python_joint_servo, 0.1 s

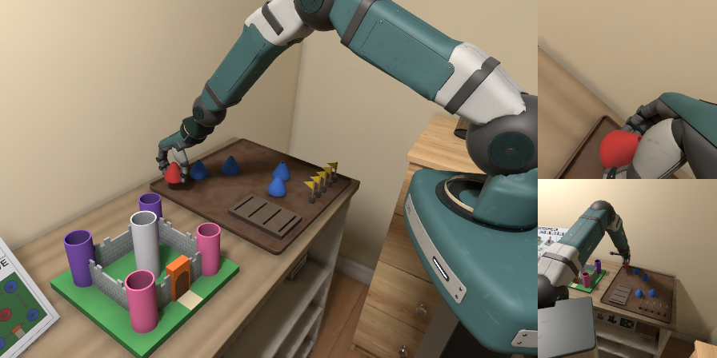R joints 36 61 81 1 -1, 617 -382 55, -1 -1 -100, 82 -57 0, 47, tips 15 15 124, 21 77 125, 4 75 125. Torso joints 741. Base. Camera 402 454 557, -4 -86 -51, -100 -1 9
arm.servo_j([0.622, 1.057, 1.419, 0.020, -0.023])
arm.gripper.move(0.047)
arm.move_thumb(0.015, 0.015, 0.124)
arm.move_index(0.021, 0.077, 0.125)
arm.move_middle(0.004, 0.075, 0.125)
torso.move(0.741)
base.move(0.000, 0.000, 0.000)

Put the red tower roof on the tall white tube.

arm.servo_j([0.613, 1.036, 1.450, 0.010, -0.022])
arm.gripper.move(0.032)
arm.move_thumb(0.015, 0.019, 0.124)
arm.move_index(0.021, 0.074, 0.124)
arm.move_middle(0.004, 0.073, 0.125)
